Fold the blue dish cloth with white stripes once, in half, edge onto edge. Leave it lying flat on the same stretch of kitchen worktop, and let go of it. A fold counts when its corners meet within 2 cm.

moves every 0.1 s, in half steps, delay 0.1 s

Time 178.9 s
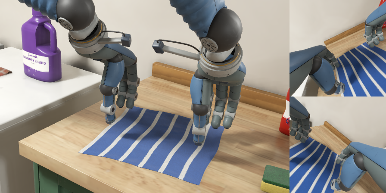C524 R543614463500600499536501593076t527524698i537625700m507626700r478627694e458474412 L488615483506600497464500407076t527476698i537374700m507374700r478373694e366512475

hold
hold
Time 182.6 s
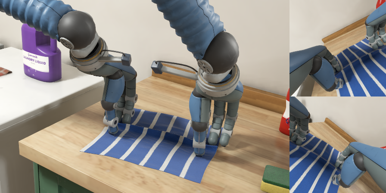C524 R543625463500600500536500593036t527542699i537603700m507606700r478605694e462480413 L488625484506600498464500407034t526457698i537399700m507396699r478395694e366524476

Rt500506500i500494500m500494500r500495500 Lt500495500i500506500m500504501r500505500
Rt500507500i500494500m500494500r500495500 Lt500495500i500506500m500504501r500505500
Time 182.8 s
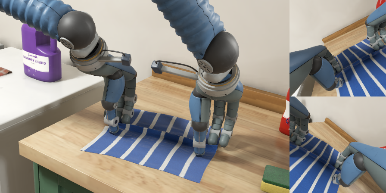C524 R543625462500600500536500593031t526544699i537599700m507603700r478602694e462480413 L488625484506600498464500407029t527455698i537403700m507398699r478398694e366524476

Rt500507500i500494500m500494500r500495500 Lt500494500i500506500m500505501r500505500
Rt500508499i500494500m500494500r500495500 Lt500494500i500507500m500505500r500505500
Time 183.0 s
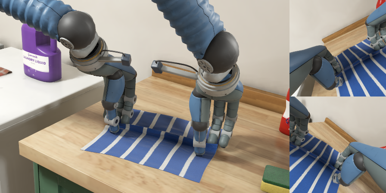C524 R543625462500600499536501593025t527546699i537596700m507599700r478599694e462480413 L488625484506600498464501407022t527452698i537406700m507402699r478401694e366524476

Rt500509499i500494500m500494500r500495500 Lt500494500i500507500m500505500r500505500
Rt500509499i500494500m500494500r500495500 Lt500494499i500507499m500505500r500505500
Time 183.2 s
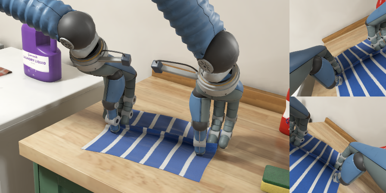C524 R543625463500600500536501593016t526551699i537592700m507595700r478596694e462480413 L488625483506600498463500407015t527448698i537411700m507405699r478405694e366524476

Ri500494500m500494500r500495500 Lt500494499i500507499m500504500r500505500
Rt500506500i500493500m500494500r500495500 Lt500495500i500506500m500504501r500505500
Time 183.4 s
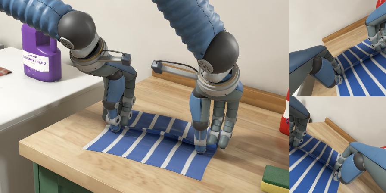C524 R543625463500600500536500593008t527555698i537588700m507591700r478593694e462480413 L488625483506600498464500407007t527445698i537415700m507409699r478408694e366525476

Rt500505500i500493500m500494500r500495500 Li500505500m500503501r500505500
Rt500506499i500493499m500494499r500495500 Lt500496501m500503501r500505500
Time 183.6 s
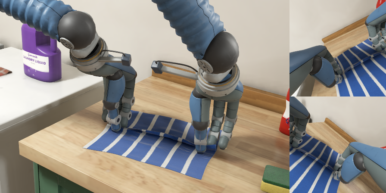C524 R543625463500600500536500593003t527557699i537584701m507588700r478589694e462480413 L488625484506600498464500407002t527443698i537418700m507412699r478411694e366524476

Rt500507499m500494499r500495500 Lt500495500m500504501r500505500
Rt500507499m500494499r500495500 Lt500493500m500504501r500505500
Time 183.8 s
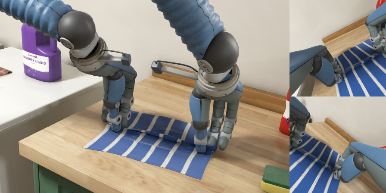C524 R543625462500600500536500593000t527558699i537582700m507584699r478586694e462480413 L488625483506600498464500407000t527442699i537418700m507414699r478414694e366524476

Rr500495500 Lt500497499m500505500r500505500
Rt500504499m500501500r500496500 Lt500496499i500503499m499500500
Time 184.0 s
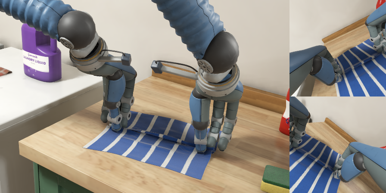C524 R543625462500600500536500593000t527559699i537583700m507581699r478584694e462480413 L488624483506600498464500407000t527441699i537417700m507416700r478416694e366524476

Rt501513496i500492497m500499499 Lt500487496i500508497m500502499
Rt502521493i499487495m500496498 Lt501478493i499513496m500504498
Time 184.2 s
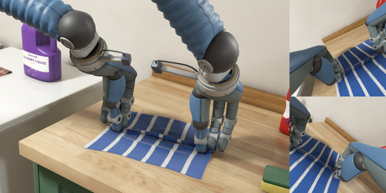C524 R543625462500600500536501593000t527559699i537583700m507582699r478581694e462480413 L488625483506600498464500407000t527441699i537418700m507417699r478419694e366525476

Rt502527490i499484494m500494497 Lt502472490i499516494m501506497
hold
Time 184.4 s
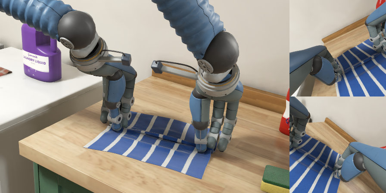C524 R543625463500600500536500593000t526561698i537582700m507579698r478581694e462480413 L488625483506600498463500407000t526437698i537417701m507419698r478419694e366525476

hold
Rt503525491
hold
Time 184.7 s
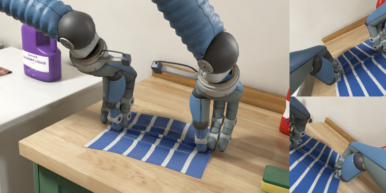C524 R543625463500600500536500593000t526561698i538582700m507579698r478581694e462480413 L488625483506600498464500407000t526437698i537417701m507419698r478419694e366525476

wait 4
R496488499 L496490499
R496472499 L496474499
R496448499 L496450499
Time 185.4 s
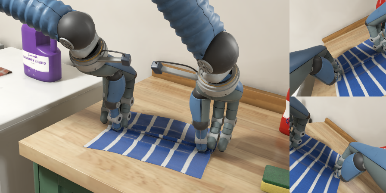C524 R543625463500600500536500593000t526562698i538582700m507579698r478581694e462480413 L488625483506600498464500407000t526437698i537417701m507418698r478419694e366524476

R496428499 L494430499
R496422497 L494422499
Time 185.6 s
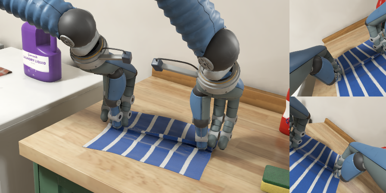C524 R543621463500600500536500593000t526562698i538582700m507579698r478581694e460476412 L489621483506600498464500407000t526437698i537417701m507418698r478419694e366521477

R496430497 L494430499
R496452499 L496454497
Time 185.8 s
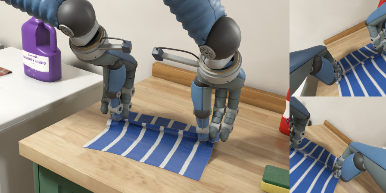C524 R543614463500600500537500593000t526562698i538582700m507579698r478581694e457473412 L488614484506600498464501407000t526437698i537417701m507418698r478419694e365517477

R498476500
hold
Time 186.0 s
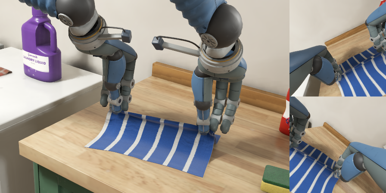C524 R543610463500600500536500593000t526562698i538582700m507579698r478581694e456471412 L488611483506600498463500407000t526437698i537417701m507418698r478419694e365516477

L496496499
hold
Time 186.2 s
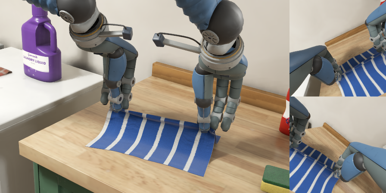C524 R543610463500600500536500593000t526562698i538582700m507579698r478581694e456472412 L488611483506600498464500407000t526437698i537417701m507419698r478419694e365516477

hold
hold
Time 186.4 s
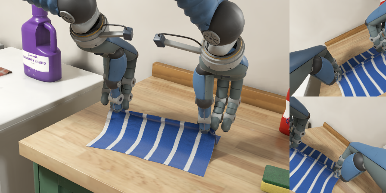C524 R543611463500600500536500593000t526562698i538582700m507579698r478581694e456472412 L488611483506600498463500407000t526437698i537417701m507419698r478419694e365516477

hold
R496496499
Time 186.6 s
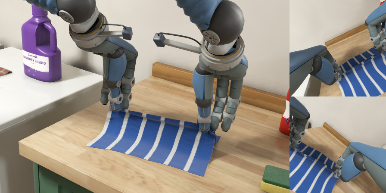C524 R543610463500600500536500593000t526562698i538582700m507579698r478581694e456471412 L488610483506600498463500407000t526437698i537417701m507419698r478419694e365515477

hold
R494494499 L494496497
hold
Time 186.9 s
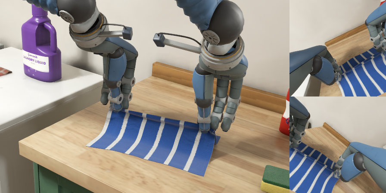C524 R543610463500600500536500593000t526562698i538582700m507579698r478581694e456471412 L488611483506600498463500407000t526437698i537417701m507419698r478419694e365515477

hold
R496496499
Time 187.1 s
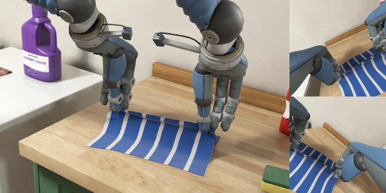C524 R543610463500600500536500593000t526562698i538582700m507579698r478581694e456471412 L488610483506600498463500407000t526437698i537417701m507419698r478419694e365515477

hold
R498486502502500498500 L497486504500498498500
R501464506505500497500 L499466508505498497500
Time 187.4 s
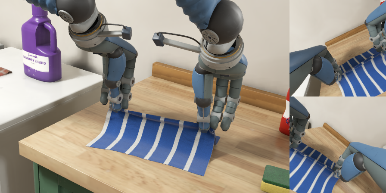C524 R543610463500600500536500593000t526562698i538582700m507579698r478581694e456471412 L488610483506600498463500407000t526437698i537417701m507419698r478419694e365515477

R505438519511500496500 L502438521509500493500
R512414537513500494500 L508414538514500492500
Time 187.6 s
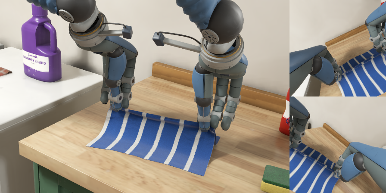C524 R544608463501600501536498593000t526562698i538582700m507579698r478581694e455469411 L489608484507600499464502407000t526437698i537417701m507419698r478419694e364513478

R518410550515500495500 L513410553514500492500
R520420558513500494500 L516422560511500494500
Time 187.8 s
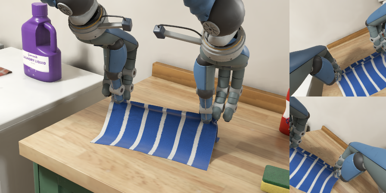C524 R544603466502600504536495593000t526562698i538582700m507579698r478581694e455467410 L489603486509600502464505407000t526437698i537417701m507419698r478419694e364511478

R520436558511498496500 L518438560509500495500
R518446558511500496500 L518446558509500495500
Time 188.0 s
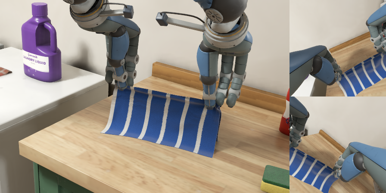C524 R547594472504600509536490593000t526562698i538582700m507579698r478581694e453466410 L491595493511599506464510407000t526437698i537417701m507418698r478419694e363507478

R522450561511500496500 L520450560511500494500
R525452569511500496500 L523452569511500494500
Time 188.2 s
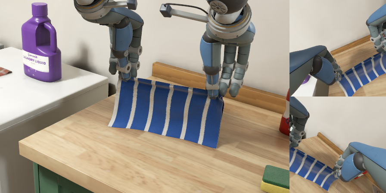C524 R549591477505599511536488593000t526562698i538582700m507579698r478581694e453466410 L493591498512599508464512407000t526437698i537417701m507418698r478419694e363506477

R520460562509500495500 L519462564509500495500
R511474542 L511476544
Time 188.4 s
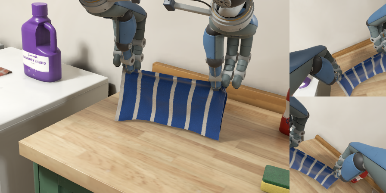C524 R551587483505599514536485592000t526562698i538582700m507579698r478581694e454468411 L496587504513599511464515408000t526437698i537417701m507418698r478419694e364507476

hold
hold
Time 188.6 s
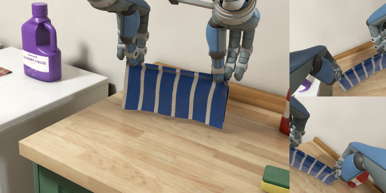C524 R553585487506599515535484592000t526562698i538582700m507579698r478581694e454468412 L497585508513598512464516408000t526437698i537417701m507418698r478419694e364507476

L495496495
L495496495502500498500
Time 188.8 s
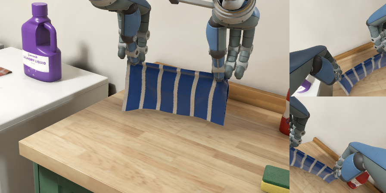C524 R553585487506599515535483592000t526562698i538582700m507579698r478581694e454468412 L497585508513598512464516408000t526437698i537417701m507418698r478419694e364507476

L494498497502500498500
R498498500
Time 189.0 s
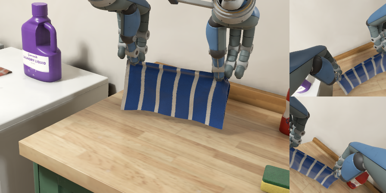C524 R553585487507599516535483592000t526562698i538582700m507579698r478581694e454468411 L497585508514598513464517408000t526437698i537417701m507418698r478419694e364507476

hold
hold
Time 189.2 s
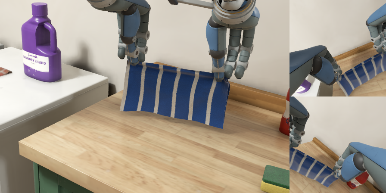C524 R553585487507599516535483592000t526562698i538582700m507579698r478581694e454468411 L497585508514598513465518408000t526437698i537417701m507418698r478419694e364507476

hold
L494494499
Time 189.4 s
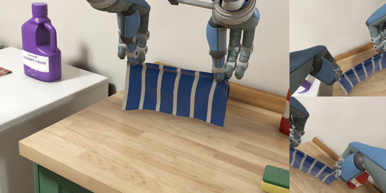C524 R553585487506599516535483592000t526562698i538582700m507579698r478581694e454468411 L497585508514598514465518408000t526437698i537417701m507418698r478419694e364507476

hold
R494498497 L494496497
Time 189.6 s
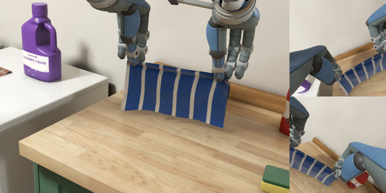C524 R553585487507599516535483592000t526562698i538582700m507579698r478581694e454468411 L497585508514598514464518408000t526437698i537417701m507418698r478419694e364506476

R490504486504500499500 L490504486502500498500
R485512471509500497500 L485514471507500497500
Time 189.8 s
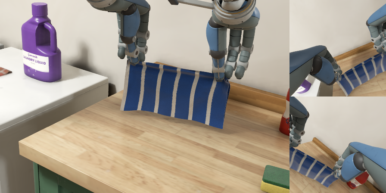C524 R553585487507599516535483592000t526562698i538582700m507579698r478581694e454468411 L497585508514598513465518408000t526437698i537417701m507418698r478419694e364506476

R477526445513500494500e536492456 L475528445513500494500
R467540423515500495500 L467542423515500495500
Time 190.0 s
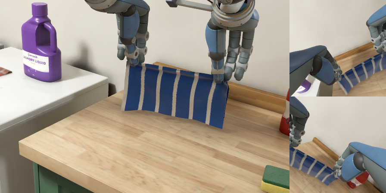C524 R552587484508598518535480591000t526562698i538582700m507579698r478581694e455466408 L496587506515598515465520409000t526437698i537417701m507418698r478419694e363505477

R462552406517500493500 L460554406517500495500
R457562399519500495500 L457564399517500495500e519544485
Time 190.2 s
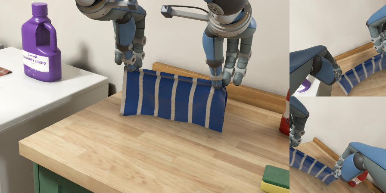C524 R550590478510597523535475590000t526562698i538582700m507579698r478581694e458463402 L494590499518596520465525410000t526437698i537417701m507418698r478419694e363504476

R457572399519498495500 L457572399517500495500e522576490
R458580401517498497500 L458582401517500495500e526604488
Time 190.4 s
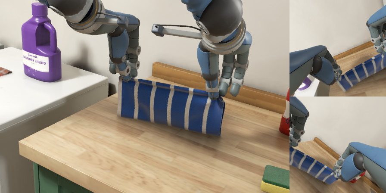C524 R547595470513595529535469588000t526562698i538582700m507579698r478581694e462462397 L491595491520595526466531411000t526437698i537417701m507418698r478419694e364507476

R461590408515498496500 L461592408515500496500e525624486
R464594415513498498500e554550483 L464596415513500498500e519648485
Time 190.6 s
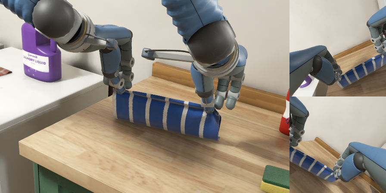C524 R543602462515593534534463587000t526562698i538582700m507579698r478581694e466465394 L488602484522593531466537413000t526437698i537417701m507418698r478419694e366515476

R466594425 L468596425e513656486
R472588438 L472588438e507646483
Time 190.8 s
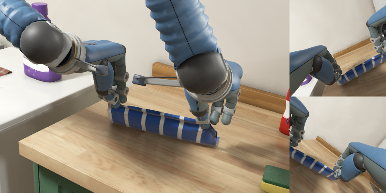C524 R541609456516591537533460585000t526562698i538582700m507579698r478581694e471470393 L485610477523591534467540415000t526437698i537417701m507418698r478419694e367527476

R478572453500498502500 L478572453500498500500e501618482
R484552465 L481552466e499588484
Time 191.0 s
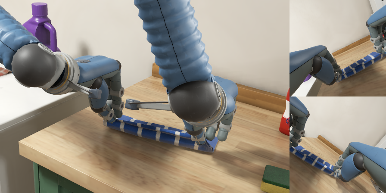C524 R539617451516591538533459585000t526562698i538582700m507579698r478581694e475475392 L483617472523591535467541415000t526437698i537417701m507418698r478419694e366537475

R487526480 L487530480e498556487
hold
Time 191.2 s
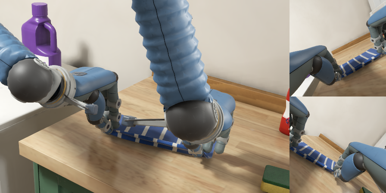C524 R538622448515591538533459585000t526562698i538582700m507579698r478581694e476477392 L482622469523591535467541415000t526437698i537417701m507418698r478419694e366543474

L494502497
hold
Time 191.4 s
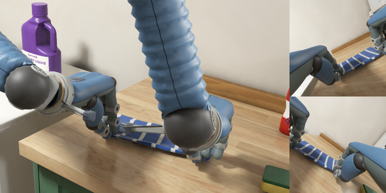C524 R537622447515591538533459585000t526562698i538582700m507579698r478581694e477478392 L482623468523591535467541415000t526437698i537417701m507418698r478419694e366544474

hold
hold
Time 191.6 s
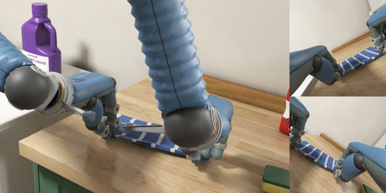C524 R537623447515591538533459585000t526562698i538582700m507579698r478581694e476478392 L482623468523591535467541415000t526437698i537417701m507418698r478419694e366544474

hold
hold
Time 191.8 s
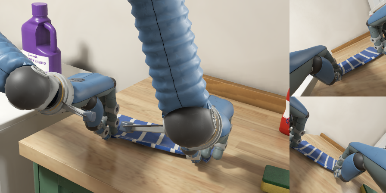C524 R537623447515591538533459585000t526562698i538582700m507579698r478581694e476478392 L482623468523591535467541415000t526437698i537417701m507418698r478419694e366544474

R498496500 L498496500
hold
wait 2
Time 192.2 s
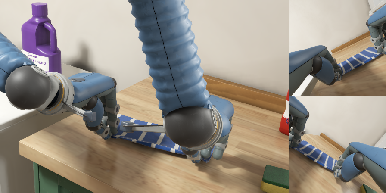C524 R537623447515591538533459585000t526562698i538582700m507579698r478581694e476478392 L482623468523591535467541415000t526437698i537417701m507418698r478419694e366544474

R498492502 L498494502
R502472513498500502500 L502474513498500502500
R509448528493500503500 L507450530493500503500
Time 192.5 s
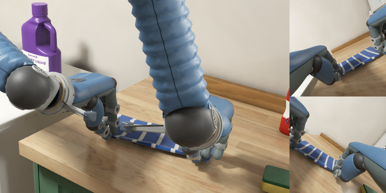C524 R537623447515591538533459585000t526562698i538582700m507579698r478581694e476478392 L482623468523591535467541415000t526437698i537417701m507418698r478419694e366544474

R517422552487500504500 L515422551487500504500
R523406569483500505500 L522406571483500505500e486456532
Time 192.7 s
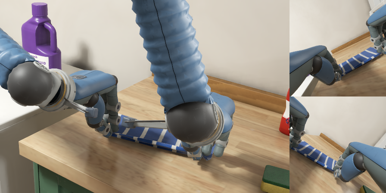C524 R539619450514592536533461586000t526562698i538582700m507579698r478581694e473473393 L483619471522592533467539414000t526437698i537417701m507418698r478419694e365540476

R528398584483500505500 L528398584483500507500e485454528
R533394589483500505500 L531396591483502507500e490458523
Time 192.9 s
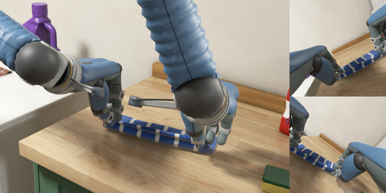C524 R540611456511594532534466588000t526562698i538582700m507579698r478581694e467468396 L485612476520594529467534412000t526437698i537417701m507418698r478419694e364536480

R535398591483502505500 L533400593483502505500e491456517
R533408589481502503500 L533410589481502505500e499462506
